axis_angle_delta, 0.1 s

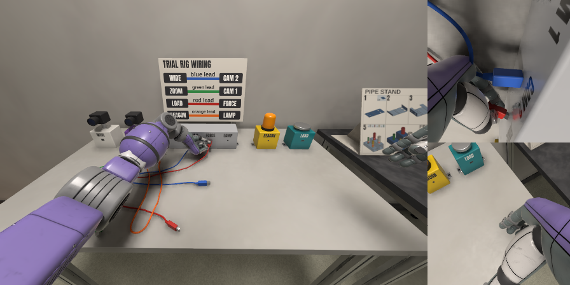R 417 -343 243, 5 66 -75, 61 -62 -50, 96, tips 15 -12 123, 21 106 124, 4 106 125, -13 107 122. L 763 31 51, 61 -78 -14, 29 6 95, 0, tips 4 -49 119, 16 -60 127, 6 -45 63, -10 -43 56. Base. Camera 202 2 391, 85 1 -52, 1 -100 0

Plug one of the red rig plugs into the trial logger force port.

right position: 0.1 -0.1 -0.1; rotation: 0.60 0.79 -0.06 0.1; index: 0.0 0.0 0.0; ring: 0.0 0.0 0.0
left position: 0.7 -0.6 0.8; rotation: -0.27 -0.95 -0.12 1.2; gripper: 0.0; thumb: 1.5 -2.0 -1.0; index: 0.7 3.8 -2.0; middle: 0.0 0.0 0.1; ring: 0.0 0.0 0.0
base: 0.0 0.0 0.0
